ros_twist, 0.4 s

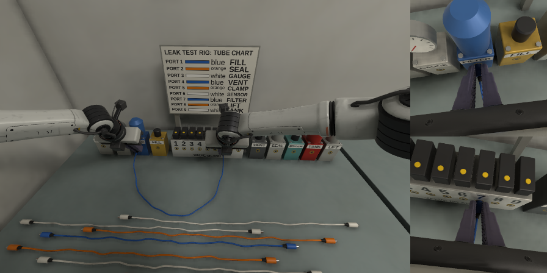R 653 -71 58, 55 -3 -84, -5 -100 0, 11. L 668 266 60, 53 -3 -85, -5 -100 0, 11. Base. Head 0 38. Camera 156 0 519, 79 0 -62, 0 -100 0

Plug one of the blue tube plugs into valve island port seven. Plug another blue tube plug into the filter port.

right_twist: {linear: {x: 0.000, y: 0.000, z: 0.000}, angular: {x: 0.00, y: -0.01, z: -0.01}}
right_gripper: {position: 0.026}
left_twist: {linear: {x: -0.008, y: 0.000, z: 0.002}, angular: {x: 0.00, y: 0.00, z: 0.00}}
left_gripper: {position: 0.000}
cmd_vel: {linear: {x: 0.000, y: 0.000}, angular: {z: 0.000}}
head: {pan: 0.00, tilt: 0.00}
